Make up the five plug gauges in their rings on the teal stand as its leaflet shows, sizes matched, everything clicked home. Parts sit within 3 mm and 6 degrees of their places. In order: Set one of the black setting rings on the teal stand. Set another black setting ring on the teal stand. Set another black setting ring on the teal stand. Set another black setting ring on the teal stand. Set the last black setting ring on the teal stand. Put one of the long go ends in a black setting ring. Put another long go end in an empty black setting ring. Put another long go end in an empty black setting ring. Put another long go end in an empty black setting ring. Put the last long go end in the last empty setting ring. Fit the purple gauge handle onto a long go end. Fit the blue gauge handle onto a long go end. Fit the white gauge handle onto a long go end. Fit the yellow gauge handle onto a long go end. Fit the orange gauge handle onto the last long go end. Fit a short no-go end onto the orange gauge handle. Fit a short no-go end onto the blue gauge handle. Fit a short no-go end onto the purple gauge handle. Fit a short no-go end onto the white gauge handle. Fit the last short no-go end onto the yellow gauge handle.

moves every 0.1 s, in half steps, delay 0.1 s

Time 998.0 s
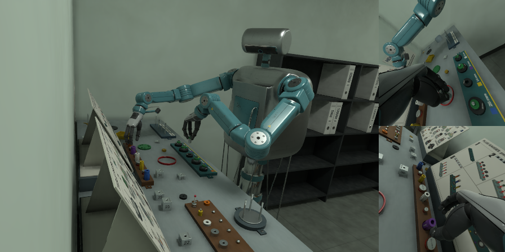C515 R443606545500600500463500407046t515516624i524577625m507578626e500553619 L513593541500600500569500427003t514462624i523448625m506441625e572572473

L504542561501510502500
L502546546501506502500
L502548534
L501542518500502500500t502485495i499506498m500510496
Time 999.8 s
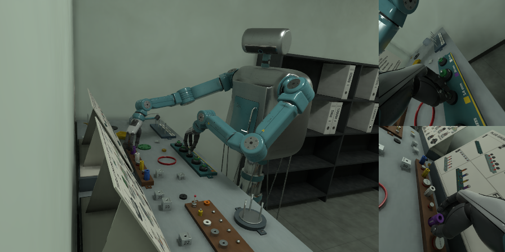C515 R443616546501600500463500407032t515523624i524570625m507570626e502557616 L515615558500600500562500422003t514462624i524448625m506441625e574580484

R500506500t500504500i500495500m500494500
Rt500504500i500495500m500494500 Lt502486495m500511495
R500502500t500504500i500495500m500494500 L500500500
Rt500504500i500495500m500494500
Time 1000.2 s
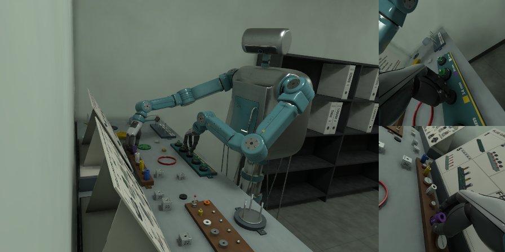C515 R443617546500600500463500407021t515527624i524564625m507562626e502558616 L515616558500600500562500422003t515462624i524448625m506441625e575581484

Rt500499500i500495500m500499500
Rt500504499i500498499m500498498
Rt501511497i499497498m499495497
Rt501514496i499496498m499494497 L500506500
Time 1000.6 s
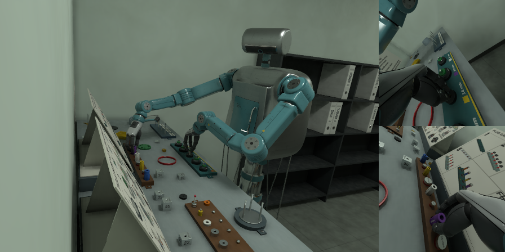C515 R443618545500600500463500407018t515528624i524561625m507560625e502558615 L515616558500600500562500422003t515462624i524448625m506441625e575581484

Rt501512497m500495498 L500512500
Ri499494498 L500514500
L502510499
L502508499
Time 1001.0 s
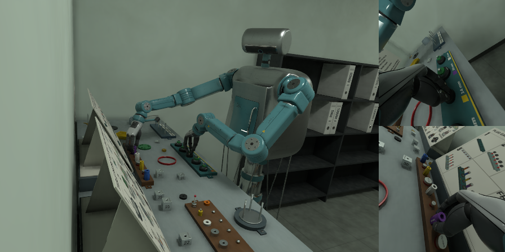C515 R443618545500600500463500407016t515530624i524562625m507559625e502558615 L515618557500600500562500422003t515462624i524448625m506441625e575581484

L500506500
hold
hold
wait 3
R500480500 Lt501492497i499502499m500506497
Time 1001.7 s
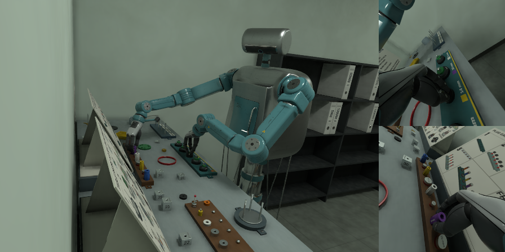C515 R443618545500600500463500407016t515530624i524562625m507559625e502558615 L515619557500600500562500422003t515462624i524448625m506442625e576582484

R501460502 Lt500501500i500501500m500501500
R504442507e486476532 L501500502i500499500m500499500
R510436517500498500500 L500496500t500501500i500498500m500498500
R520436530500492500500t501512497i499494498 L500482500t500501500i500497500m500498500
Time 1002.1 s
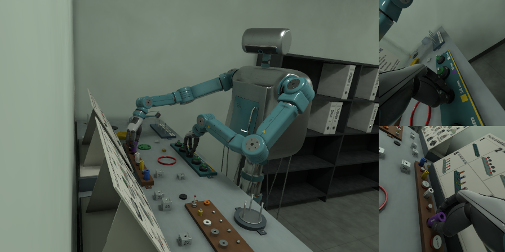C515 R444610546500600500463500407016t515530624i524562625m507559625e501555619 L515619558500600500562500422006t514465624i524448625m506441625e576582484

R531440544500488500500t501514496i499493498m499494498 L499464498t500502500i500497500m500497500
R545448559500484500500t501515496i499492498m499493498 L496452493t501508500i500488500m500492500
R560458569501480497500t501516495 L490448483500498500500t501513500i500484500m500487500
R573468570501476497500i498490497m500493497 L479452466500496500500t500516500i500481500m500485500
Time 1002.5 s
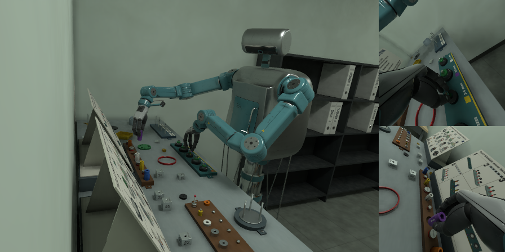C515 R450597555499600500471500404015t515530624i524562625m506559625e501551634 L515612557500600500562500422014t515468624i524442625m506436625e574580483

R584478568501476497500 L469460449500492500500t500511500m500491500
R591486562499476498500 L460470431500486500500
R600492554499474498500e536482579 L451478420500482500500
R605498542501474497500e536480567 L447488413500480500500
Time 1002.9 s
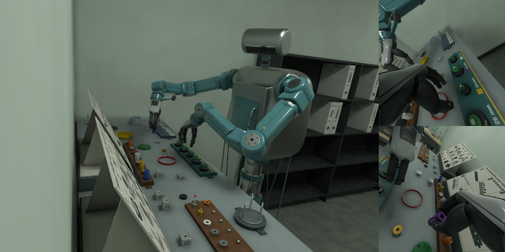C515 R468592569499600500487500401015t515530624i524562625m506559625e507549653 L509603546500600500567500426045t515483624i524424625m506423625e572576478

R608504531501476497500e533484555 L447494408500480500500
R609512518501476497500 L447498408500480500500
R606520508501476497500 L447500408500480500500
R590528501499482498500 L445500409500478500500
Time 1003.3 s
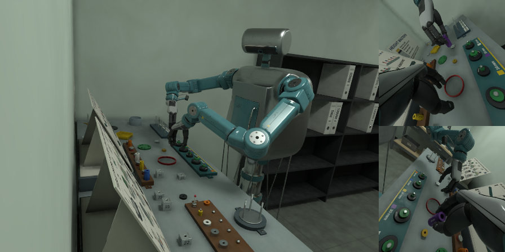C515 R490593576499600500505500400015t515530624i524562625m506559625e514546666 L498602527500600500577500436046t515483624i524423625m506422625e572571471

R569536498499490498500 L447500408498478501500
R543536497 L446500411498480501500
R520530497t501513496i499491497m500495497 L445502409500480500500
R506518499500498500500t501510497i499493497m500496498 L445504409500478500500
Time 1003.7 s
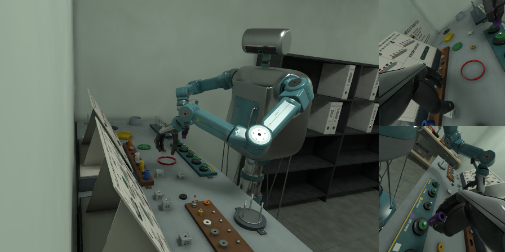C515 R505599576500600500514500401014t515530624i524562625m506559625e518548669 L486602508500600500586500449046t515483624i524423625m506422625e571567468

R502506499500498500500i498493498 L448506410498480501500
Rt501511497i498493498m500496499 L453510419498486501500
L459514433498490501500
L473518456
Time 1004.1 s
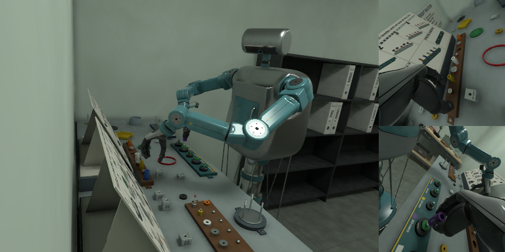C515 R506602576500600500515500401015t515530624i524562625m506559625e518549669 L475603489501600501592500461046t515483624i524423625m506422625e566562468

L485518476
L494512490
hold
hold
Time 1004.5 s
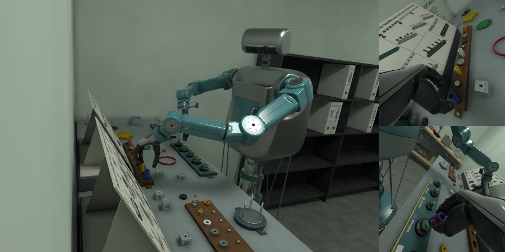C515 R506602576500600500515500401015t515530624i524562625m506559625e518549669 L471606482500600500593500463046t515483624i524423625m506422625e563560470

hold
hold
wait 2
R500512500 L500516500t500493500i500505500m500505500
R497524499 L502534499
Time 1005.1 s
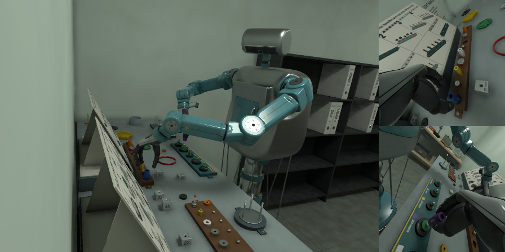C515 R506602576500600500515500401015t515530624i524562625m506559625e518549669 L471607482500600500593500463045t515483624i524424625m506423625e563560470

R497526499 L502546499t500494500i500505500m500505500
R499522498 L500548500t500495500i500504500m500505500
R500518500 L501536502t500496500i500504500m500505500
R500512500 L500518500t500496500i500504500m500505500
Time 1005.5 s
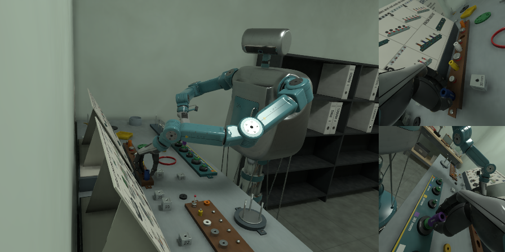C515 R506607576500600500515500401015t515530624i524562625m506559625e518551668 L471616482500600500593500463030t515475625i524430625m506430625e563562473

R500506500 Lt500496500i500504500m500505500
L500502500t500495500i500504500m500505500
Lt500495500i500504500m500505500
Lt500495500i500505500m500505500
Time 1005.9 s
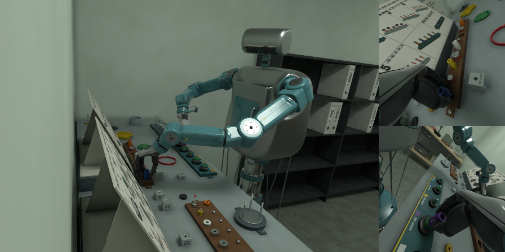C515 R506608576500600500515500401015t515530624i524562625m506559625e519551668 L471618482500600500593500463019t515470625i524436625m506437626e563563474

Lt500500499i500505500m500501500
Lt500496499i499501500m500502499
Lt501489497i499503499m500504498
R501506502 Lt501485496i499504498m500506497
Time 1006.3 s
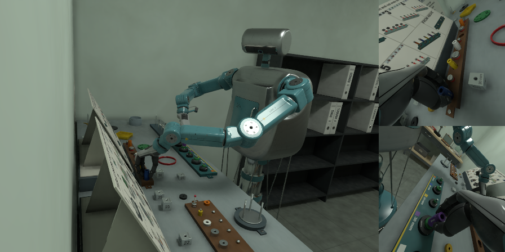C515 R506608576500600500515500401015t515530624i524562625m506559625e519551668 L471618482500600500593500463017t515470625i524437626m506438625e563563473

R500512500 Lt501487496i499505498
R500512500 Li499506498
R500510500
R501510502t501513497i499492497m500495498 Lm499506498
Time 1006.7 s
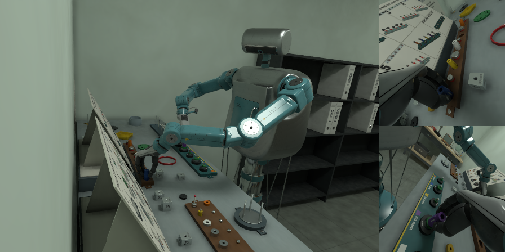C515 R506610576500600500515500401015t515530624i524561625m506559625e519552668 L471618482500600500593500463015t516467624i524437625m507438625e563563473

R501510502t502515496i499491497
Rt502516495i498490497m500494497 Lt501487496i499507498
Ri498491497
Rm499494498
Li498507498
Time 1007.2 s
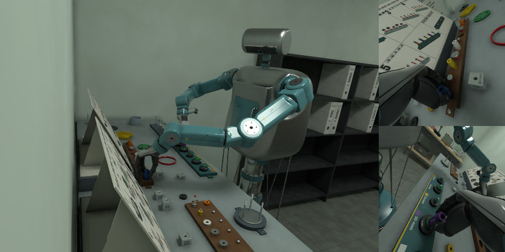C515 R506610576500600499515499401015t515530624i524561625m507558625e519552668 L471618482500600500593500463014t515467624i524437625m506439625e563563474

hold
hold
Rt501508498i499495499m500497499 L500482500
R501506502t500499500i500499500m501500500 L500460500
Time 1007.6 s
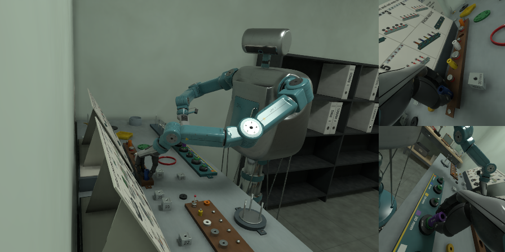C515 R506610576500600499515499401014t515530624i524561625m506558625e519552668 L471618482500600500593500463014t515467624i524437625m506439625e563563474

R501504502i500501500m500501500 L505442504
R501498502t500499500i500502500m500502500 L511434514500502500500
R501484502t500499500i500502500m500503500 L523438526500506500500e516490472
R498470501t500497500i500502500m500503500 L535448538500512500500t500486496i499508498m500506498
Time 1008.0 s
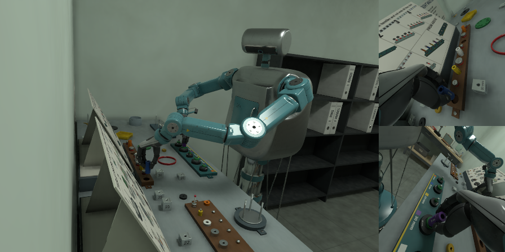C515 R506610576500600500515500401018t514528624i524563625m506559625e519552668 L472607483500600500593500463014t515467624i524437625m506439625e565562470

R489466497t500492500i500508500m500513500 L547460551502516499500t501484495i499509497m500507497
R475472494500502500500t501489500i500512500m500515500 L556472562502518499500
R451480485500506500500t501493500 L564482571502522499500
R429488475500512500500 L571490578501524497500
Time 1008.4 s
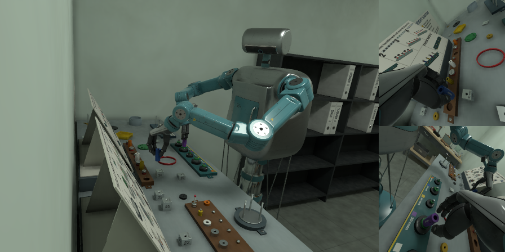C515 R503604576500600500514500401035t515521624i524571625m506571625e518550667 L482597494499600500588501453014t515467624i524437625m506439625e570563464

R414492466500522500500 L576496583501524497500
R408496457500532500500 L576500583502524499500
R409496450500536500500 L576502583502524499500
R414498443501536502500e468512435 L574502584502524499500
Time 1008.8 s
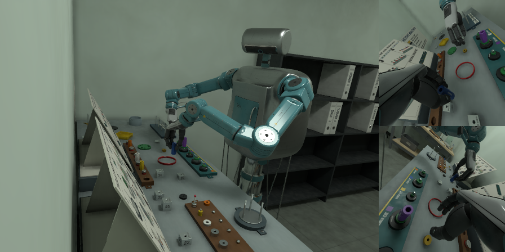C515 R486602569501600500499500400043t515518624i524576625m506577625e512553658 L497596511499600500579500439014t515467624i524437625m506439625e576567463

R418500435501538502500e468508428 L574504584502524499500
R424500429499538503500e471508422 L573508582499524498500
R433500421499536503500e474508415 L568512573500520500500
R439502415499536503500 L557518563502514499500
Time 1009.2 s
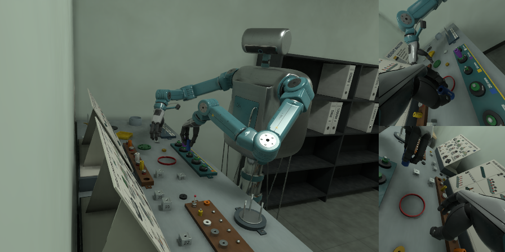C515 R469602555501600500472501404043t515518624i524576625m506577625e505555643 L513597528500600499567500426014t515467624i524437625m506439625e579572465

R445504409499538503500 L539522542
R453506407499536503500 L521522523
R463510412499528503500 L508514509
R473514425499518503500
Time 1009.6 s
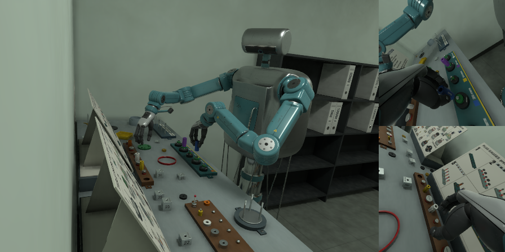C515 R457603537501600500448501415043t515518624i524576625m506577625e501556621 L522601538500600500562500422014t515467624i524437625m506439625e581576468

R483516449499510503500
R492518472
R497512488
hold
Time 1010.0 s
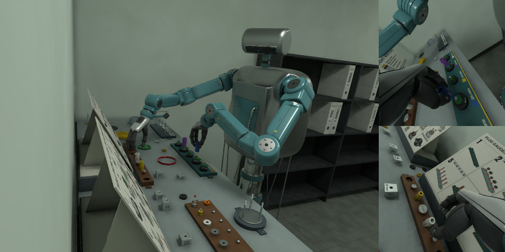C515 R453606525500600500440500420043t515518624i524576625m506577625e502556607 L523602539500600500562500422014t515467624i524437625m506439625e582577468

hold
hold
hold
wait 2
R500518500t500505500i500495500m500495500 L500512500
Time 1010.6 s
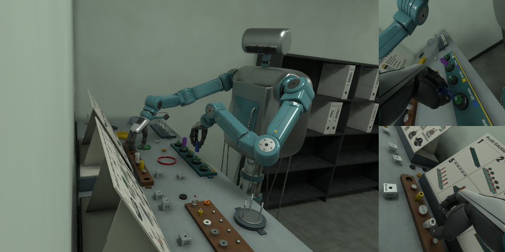C515 R453606524500600500440500420043t515518624i524576625m506577625e503556607 L523602539500600500562500422014t515467624i524437625m506439625e582577468

R500536500 L502524499
R500546500i500495500m500495500 L502528499
R500546500t500503500i500495500m500495500 L500522500
R500534500t500503500i500495500m500495500 L500518500
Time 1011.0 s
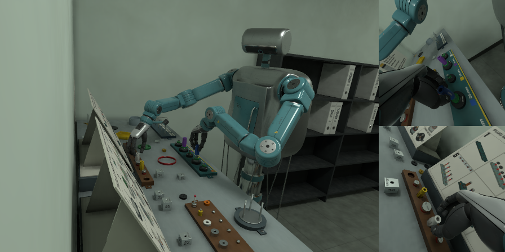C515 R453615524500600500440500420032t515523624i524570625m506570625e505559605 L523607538500600500562500422014t515467624i524437625m506439625e584578469

R500518500i500495500m500495500 L500512500
R500506500t500503500i500495500m500495500 L500506500i498510497m500506498
Rt500503500i500495500m500495500
Rt500503500i500494500m500495500
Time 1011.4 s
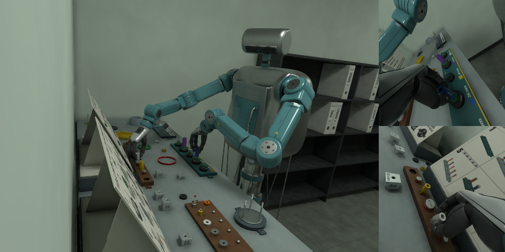C515 R453618525500600500440500420024t516525624i524564626m506565625e505560604 L523608538500600500562500422014t515467624i524437625m506439625e584579469

R500500500t499503500i500494500m500495500
Rt499504500i500494500m500495500 Lt501489497i498507498m500504499
Rt500501501i500499500m500495500
Rt500501500i499498499m500499499 L500500500
